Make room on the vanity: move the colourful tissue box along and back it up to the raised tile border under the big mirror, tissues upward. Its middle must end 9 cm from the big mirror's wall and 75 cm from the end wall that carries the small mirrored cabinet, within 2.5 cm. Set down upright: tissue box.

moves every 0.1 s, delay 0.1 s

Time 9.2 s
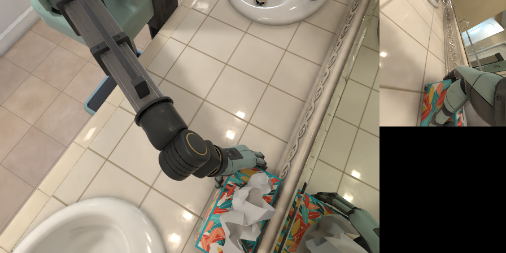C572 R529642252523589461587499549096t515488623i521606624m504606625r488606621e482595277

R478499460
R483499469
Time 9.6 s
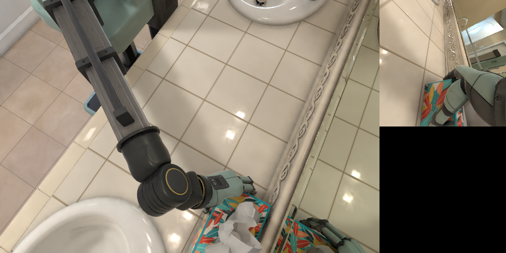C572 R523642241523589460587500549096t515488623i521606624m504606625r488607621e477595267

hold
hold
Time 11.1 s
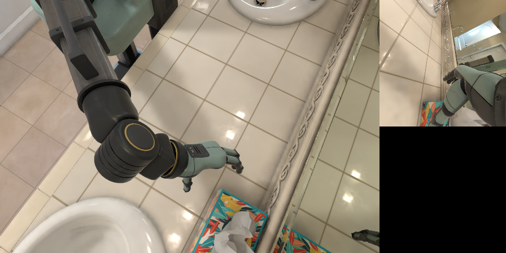C572 R512620259523589460587500549096t515488623i521606624m504606625r488607621e466577285

R485470522
R488476517
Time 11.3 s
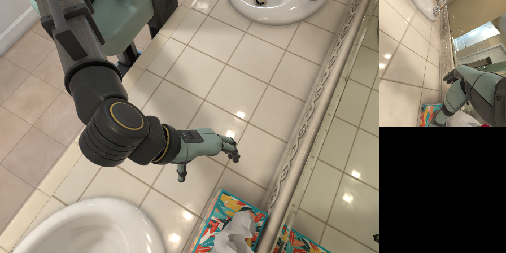C572 R509613264523589460587500549096t515488623i521606624m504606625r488607621e463572289

R493485510
R496492505
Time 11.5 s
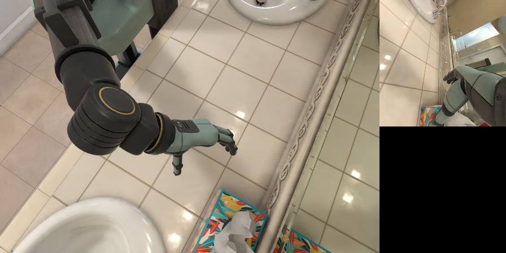C572 R508611266523589460587500549096t515488623i521606624m504606625r488607621e462570291

hold
hold
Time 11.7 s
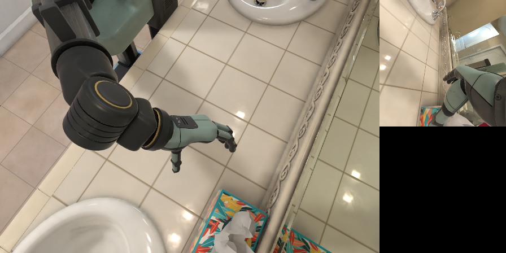C572 R508611266523589460587500549096t515488623i521606624m504606625r488607621e462569292

hold
hold
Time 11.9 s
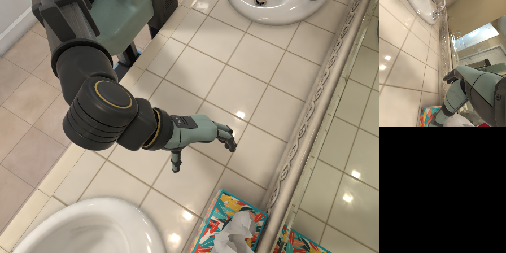C572 R508611266523589460587500549096t515488623i521606624m504606625r488607621e462569292

hold
hold
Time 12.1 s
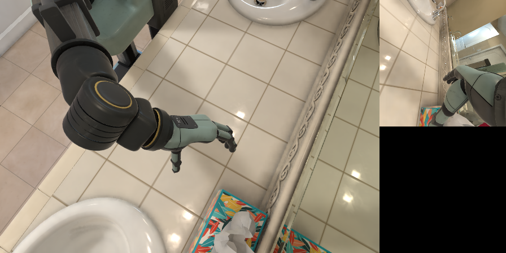C572 R508611266523589460587500549096t515488623i521606624m504606625r488607621e462569292

hold
hold
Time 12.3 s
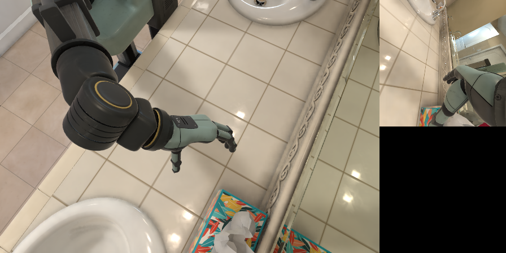C572 R508611266523589460587500549096t515488623i521606624m504606625r488607621e462569292

done
